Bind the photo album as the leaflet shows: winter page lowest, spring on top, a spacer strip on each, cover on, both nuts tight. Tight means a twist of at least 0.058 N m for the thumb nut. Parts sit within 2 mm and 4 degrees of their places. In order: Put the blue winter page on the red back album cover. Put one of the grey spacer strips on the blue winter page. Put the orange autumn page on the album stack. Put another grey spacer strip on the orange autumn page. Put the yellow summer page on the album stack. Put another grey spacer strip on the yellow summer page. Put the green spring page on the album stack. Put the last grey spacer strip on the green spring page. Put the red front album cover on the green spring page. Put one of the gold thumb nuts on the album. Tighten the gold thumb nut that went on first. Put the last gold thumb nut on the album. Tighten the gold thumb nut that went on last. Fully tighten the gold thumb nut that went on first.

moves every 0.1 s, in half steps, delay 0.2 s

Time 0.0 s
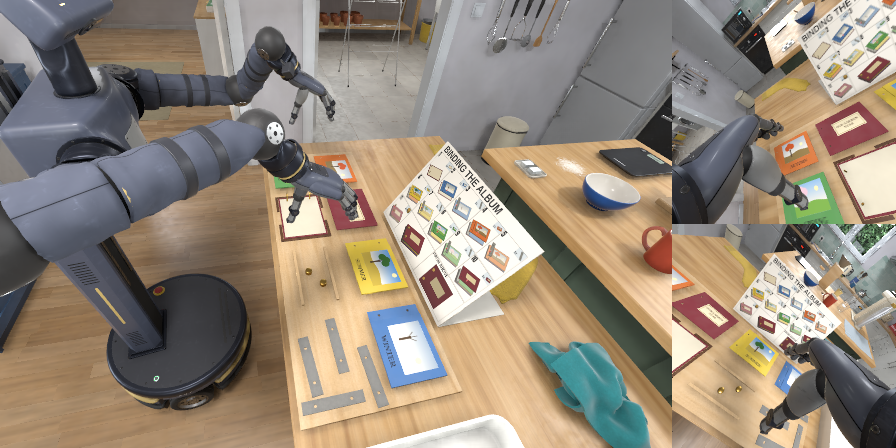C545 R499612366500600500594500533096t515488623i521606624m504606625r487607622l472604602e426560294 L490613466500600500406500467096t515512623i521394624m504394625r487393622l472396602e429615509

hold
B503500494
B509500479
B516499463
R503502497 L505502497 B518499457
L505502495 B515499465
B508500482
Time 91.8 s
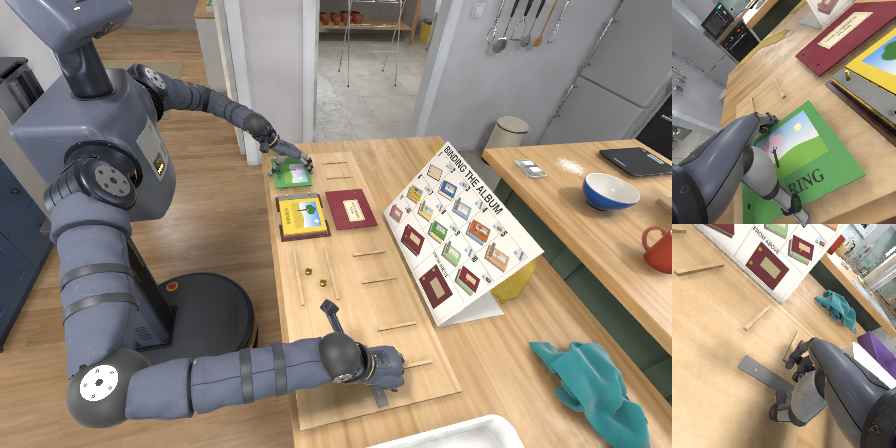C545 R532677311500600500596500529020t517522606i517572608m507543574r490541566l479540559e432621285 L472679488502600500402502478096t515527615i521382618m504382619r487383616l472389597e389639540

Lt500496501i500505503m500502501r500501500l500502502
Lt499494503i500506503m500504502r500501500
Lt499494503i500507503m500505502l500503502
Lm500505502l500502501
Li500508504
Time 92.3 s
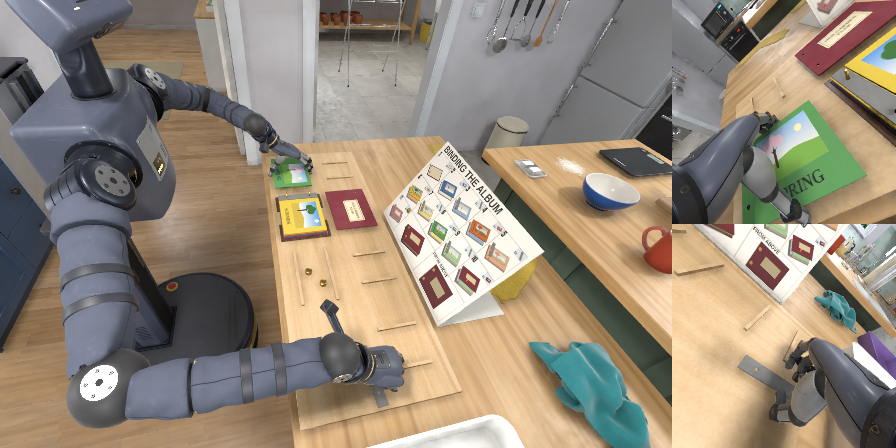C545 R532677311500600500596500529020t517522606i517572608m507543574r490541566l479540559e432621285 L471680488501600500402501478096t516525615i521382617m504381618r487382615l472390598e389639540

L500498500
L500480500
L503458495
L508438477t497498500m500505502e538490496
L516434450
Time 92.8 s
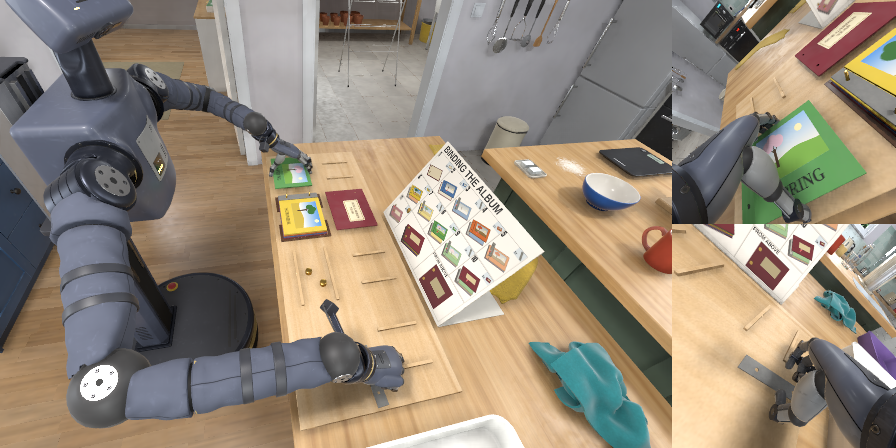C545 R532677312500600500596500529020t517522606i517572608m507543574r490541566l479540559e432621285 L471677488501600500402501478096t516523617i521381617m504381618r487381615l473395602e390638540

L522456413499500498500
L529484383498500499500t497499500m501506502r501503501
L531498369498500499500
L529500370e602532402
L525500377499502496500
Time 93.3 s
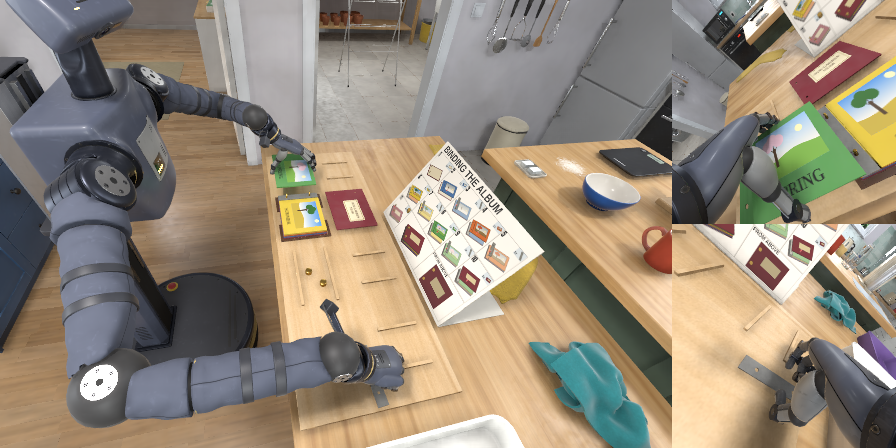C545 R532677312500600500596500529020t517522606i517572608m507543574r490541566l479540559e432621285 L477667467502600499402501478096t515523617i522381617m504382619r488381615l473395602e414645525

L523502386
L522504403
L519504423
L513510447
L506516469498500499500
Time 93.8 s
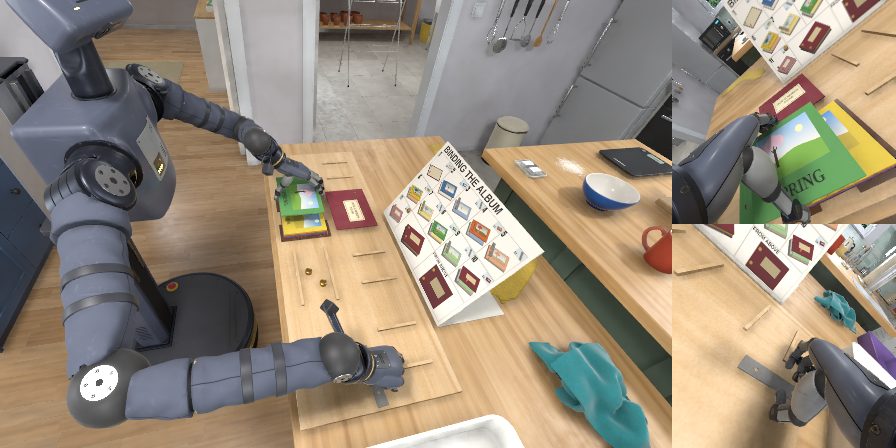C545 R532677311500600500596500529020t517522606i517572608m507543574r490541566l479540559e432621285 L484667438503600499402503479096t515524616i522382617m504382619r488382615l473395602e432650502

L503512489
hold
hold
L498500501t498499500
hold
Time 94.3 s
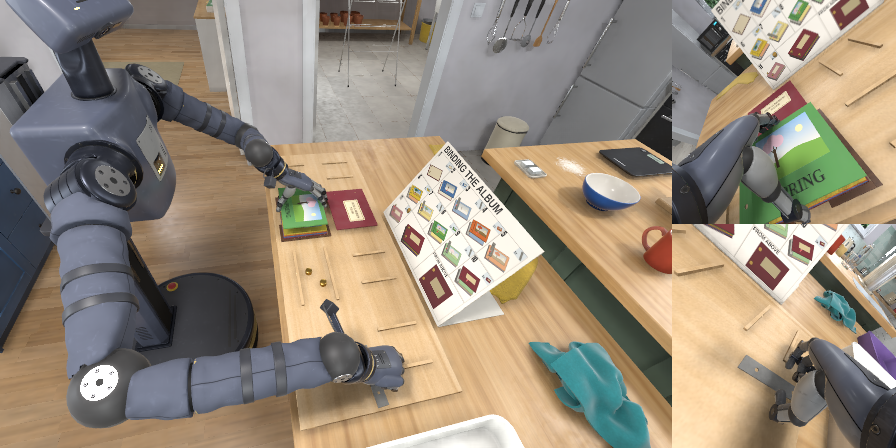C545 R532677312500600500596500529020t517522606i517572608m507543574r490541566l479540559e432621285 L485670432504600498402503478096t515524616i522382617m504382619r488382615l473395602e432651499

L499506502494498500500
L501512502490498501500e487506514
L501512502
L501508502
L500506500
hold
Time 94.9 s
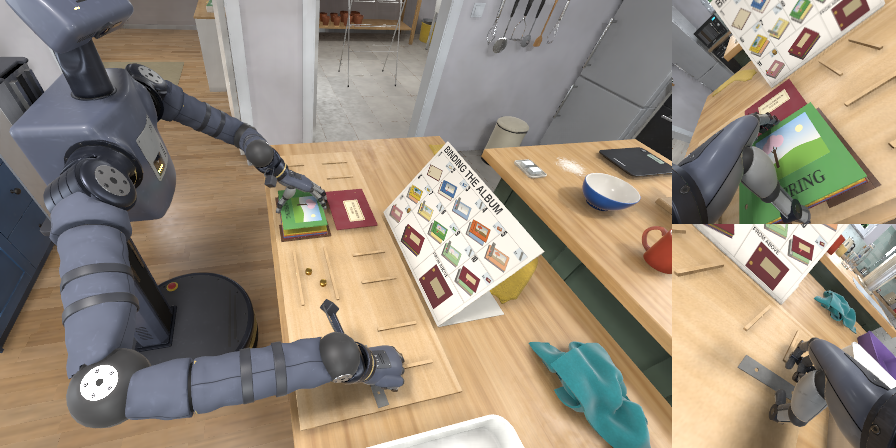C545 R532677312500600500596500529020t517522606i517572608m507543574r490541566l479540559e432621285 L485672432504600493403502478096t515524616i522382618m504382619r488382615l473395601e430652501

L500500500
L501502504
L499502504
L497502503
L496500499r500503502
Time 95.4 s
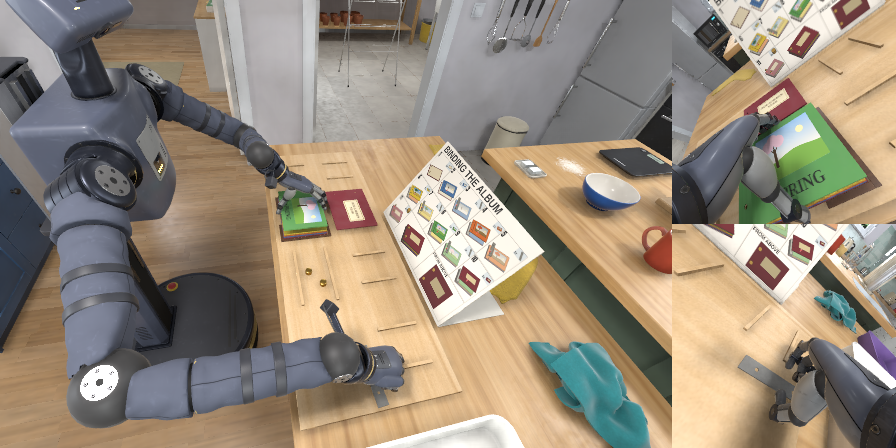C545 R532677311500600500596500529020t517522606i517572608m507543574r490541566l479540559e432621285 L485673432504600493403502478096t515524616i522382618m504382619r488382615l472394601e430652501

hold
L498502499
L500502500t499499500i499507502r500505502
hold
hold
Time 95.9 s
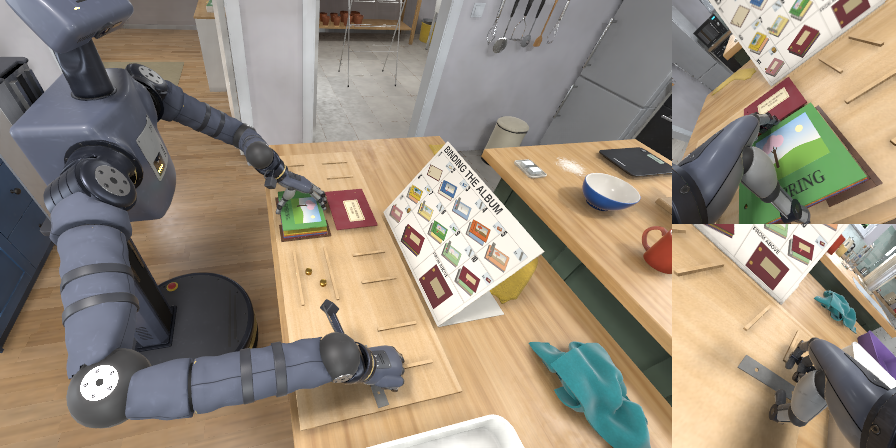C545 R532677311500600500596500529020t517522606i517572608m507543574r490541566l479540559e432621285 L485673432504600493403502478096t514524616i522382618m504382619r488382615l472394601e430653501

hold
L500510500
L498520499502500499500
L498516499
L498506501502498499500
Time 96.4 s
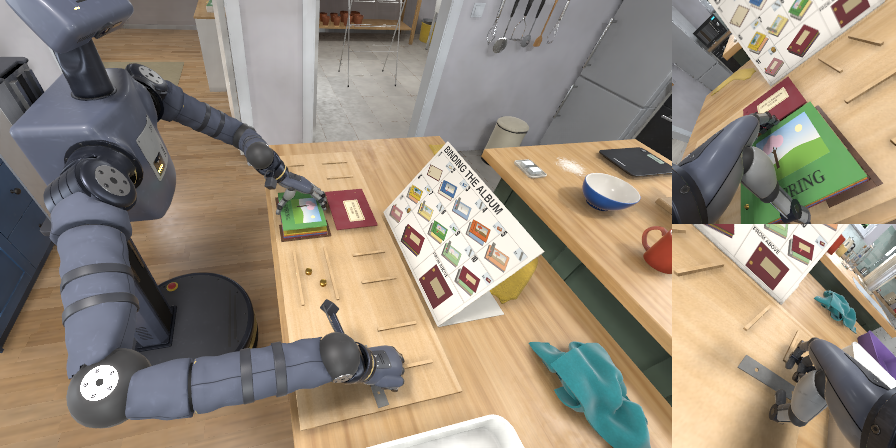C545 R532677311500600500596500529020t517522606i517572608m507543574r490541566l479540559e432621285 L485675432504600494403502478096t515525616i521383617m504383619r488383616l472394601e429653501

L498502501
L498500501501500502500
L498500501
hold
R500502500 Lt500499500i500504502m499503501r500503501
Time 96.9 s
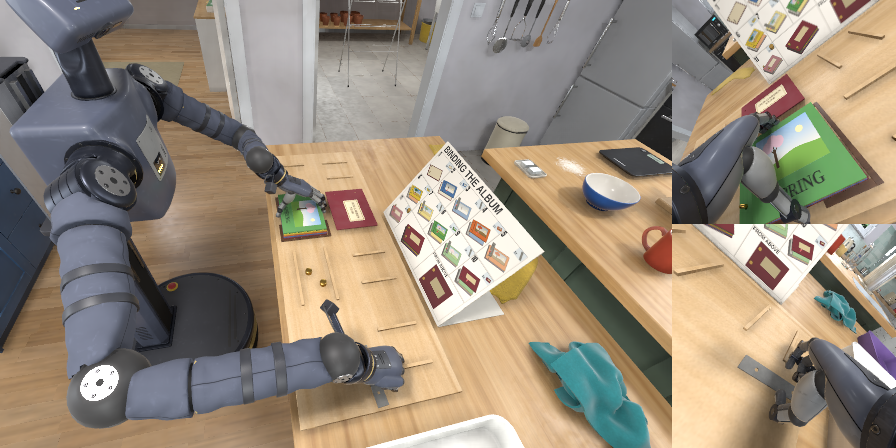C545 R532677311500600500596500529020t517522606i517572608m507543574r490541566l479540559e432621285 L485676432504600495402503478096t515525616i521383617m505382619r488382616l472394601e429653501

R500514500 Li500501501m500501500r500501500l500499500
R500526500500502500500 Lt500501499i500499499m500499499r500499499
R500526500 Lt499503498i500498498m500498498r500498499l500498499
R500518500 L500496500t499504498i500497498m500497498r500497498l500497498
R500510500 L499474504t500506497i500496497m500496497r500496497l500496497
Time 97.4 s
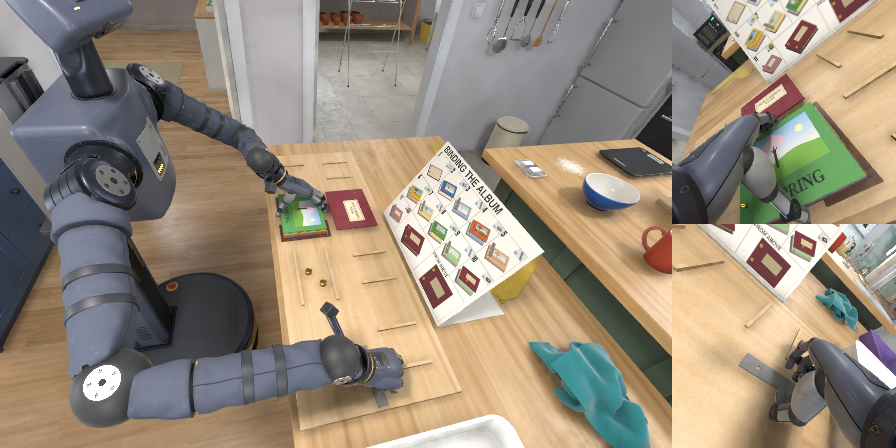C545 R532681311500600500596500529020t517522606i517572608m507543574r490541566l479540559e433623286 L485676432503600495402502478096t515525615i522381616m505381618r488381614l472393601e429654501

L499450511t500510493i500491493m500490492r500490491l499487488
L495442535i499493494m500492493l497484485
L489452553t500504496e495476543
Ri499500500 L492472539t500501498l498493492
L498490515
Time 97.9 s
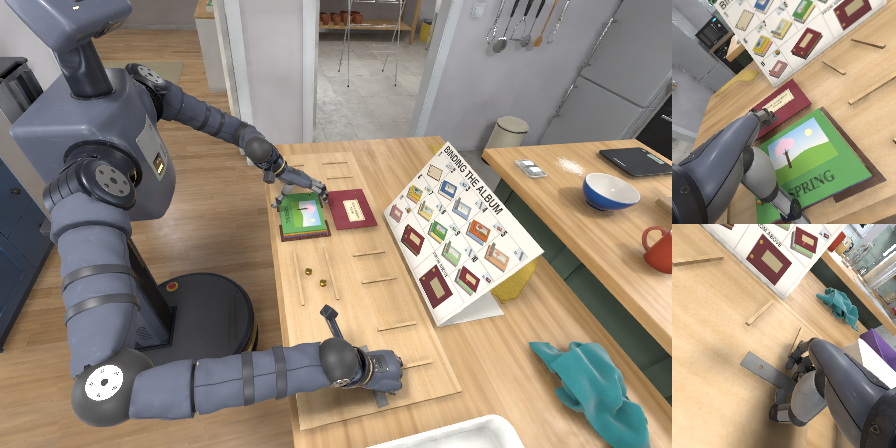C545 R533682311501600501596499529020t517522606i517571608m507543574r490541566l479540559e433623286 L483666437504600495403502478096t515535608i521372609m504371610r488371606l471380589e430649505

hold
hold
hold
hold
Ri500501500 L502502499
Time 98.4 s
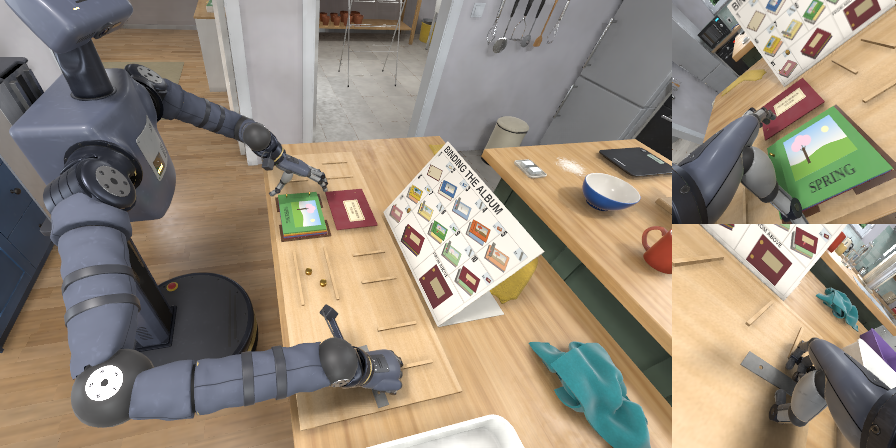C545 R533682312501600500596499529020t517522606i517571607m507543574r490541566l479540559e433623286 L483664441503600495403502478096t515536607i521371608m504370609r488370605l470377586e429649507

L504502499
Ri500501501
Ri499501501
hold
Ri499501501
Rt500505500i500496500
hold
R499506498i500495500
R498506499i500495500
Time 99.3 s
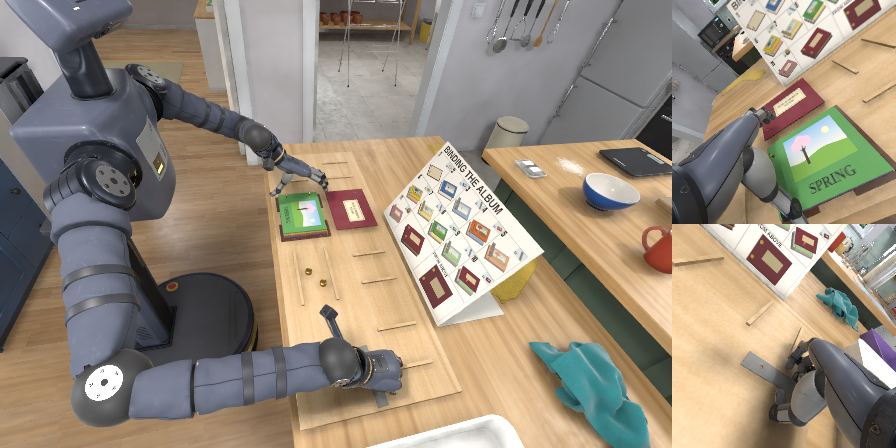C545 R533682312501600500596499529020t517523606i517571608m507543574r490541566l479540559e433623286 L483664441503600495403502478096t515536607i521371608m504370609r488370605l470377586e429649507

R498504499t500501500i500495500
Rt500501500i500495500
Rt501502500
Rt501503500i501496500
Rt500500499i500499500
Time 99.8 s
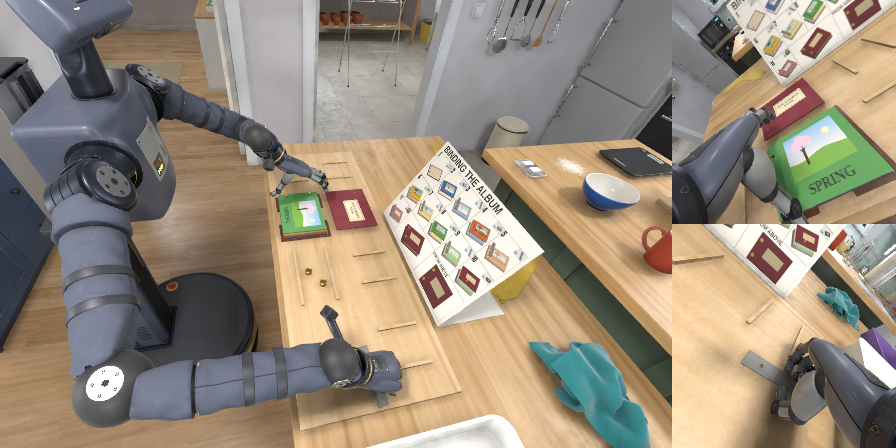C545 R532682311500600500596500529011t517527606i518564607m507543574r490541566l479540559e433623286 L483664441503600495403502478096t515536607i521371608m504370609r488370605l470377586e429649507

Rt500502499i500497499m500500498r500500498l500500498
Rm500500497r500500497
R500502500t500503499m500500497l500500497
R500504500m500500497r500500497
Rm500500497r500500497l500500498
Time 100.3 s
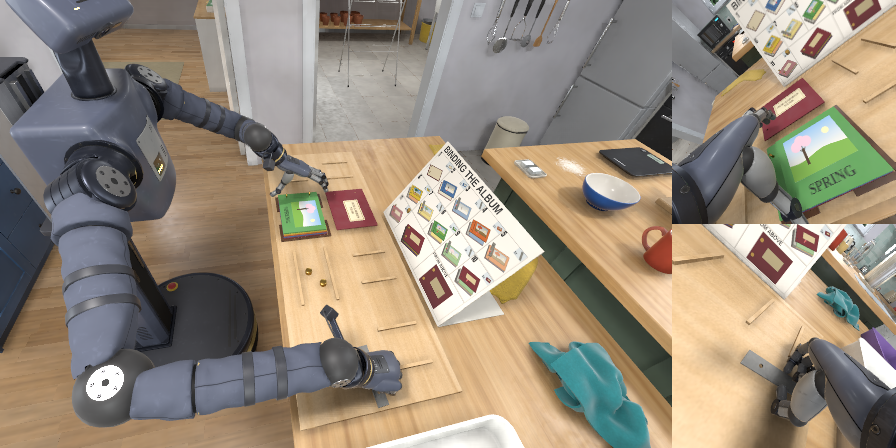C545 R532682311500600500596500529010t517528607i518563608m507543571r490541564l479540557e433623286 L483664441503600495403502478096t515536607i521371608m504370609r488370605l470377586e429649507

Rm500500497l500500498
R500502500m500500497r500500497l500501498
hold
hold
Rm500501499r499501499l500500499
hold
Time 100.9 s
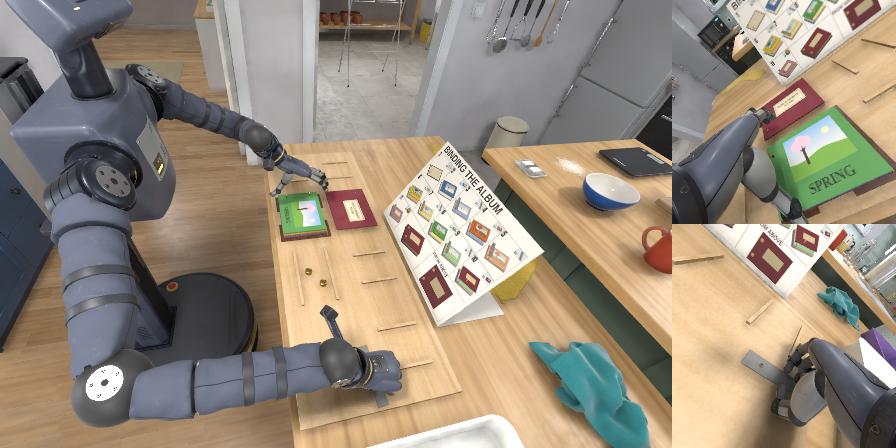C545 R532682311500600500596500529010t517529607i518563608m507544566r490541559l478540554e433623286 L483664441503600495403502478096t515536607i521371608m504370609r488370605l470377586e429649507

hold
R501484502 L492494533500502500500
R501462504 L486488572502506499500
R497434513500498500500 L480484603502510499500
R489420528500494500500 L475482616502512501500
R476440564500484500500 L476480620502514501500e411454600
R463474601500474500500 L478482618502514501500
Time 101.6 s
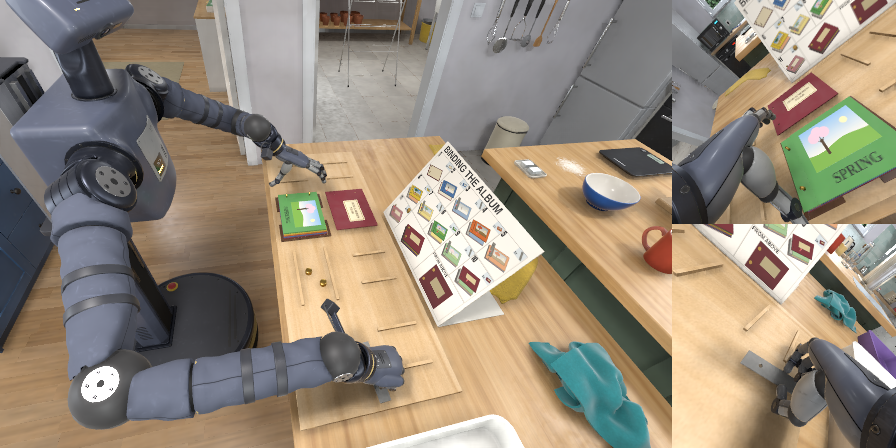C545 R532673313500600500595500530010t517529607i518564608m507544566r490541559l478540553e432619285 L480662457503600496402502483096t515536607i521371608m504370609r488370605l470377586e417645524

R458496623501468502500i501495498 L478482620502514501500
R459502627501464502500 L476482618503514503500
R461502624501462502500 L475482616502514501500
R460504621501458502500 L476484610502512501500
R458502621501456502500 L478484597502510501500
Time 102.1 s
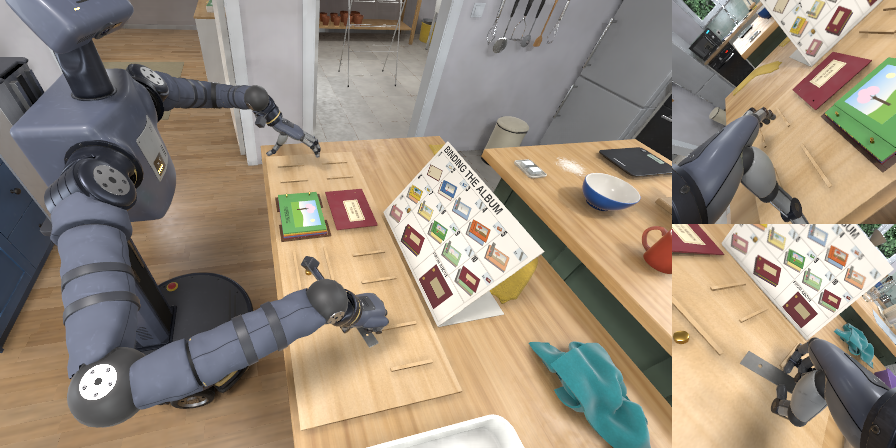C545 R522668341499600500584501554010t518529607i518563608m507544566r490541559l478540553e435623287 L473657488501600498400501496096t515536607i521371608m504370609r488370605l470377586e389629544

R456502623501454502500 L483486583502508501500
R457502625502454501500e545532544 L488488565
R456504623502454501500 L490490548500502500500
R460502621502452501500 L495494526
R460500621501452502500
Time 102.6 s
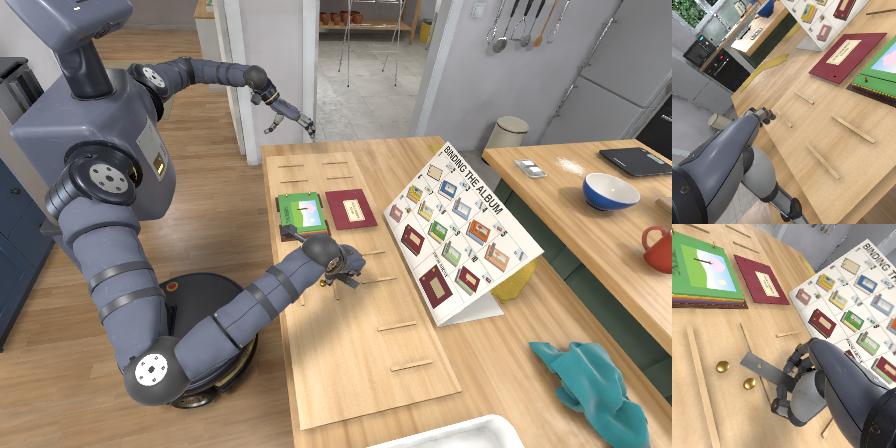C545 R510668374498600500556501583010t518529607i518563608m507544566r490541559l478540553e446632298 L469653511500600500400500504096t515536607i521371608m504370609r488370605l470377586e372615549

R460498621501454502500
R458500623502456501500
R456502623502458501500
R456502623502460501500
R456500623502462501500
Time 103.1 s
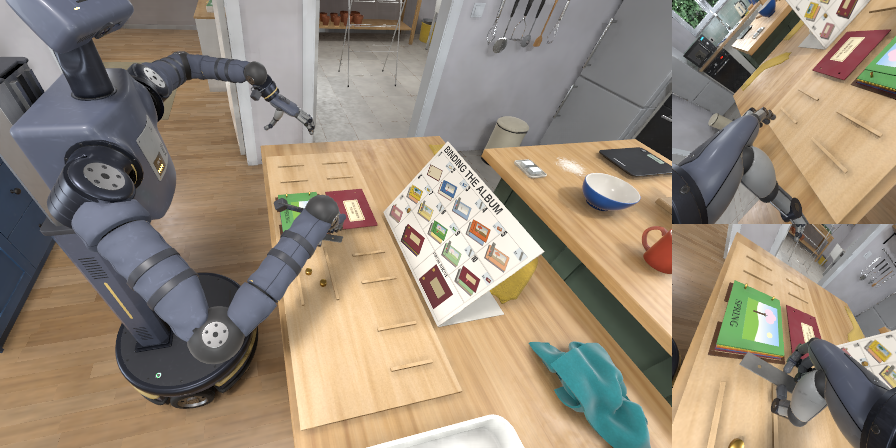C545 R499668407497600500516501599010t518529607i518563608m507544566r490541559l478540553e460640320 L468653513500600500400500504096t515536607i521371608m504370609r488370605l470377586e372614549

R458498621502464499500
R460498614500470500500
R462500605500476500500
R468502589502486499500
R474502573
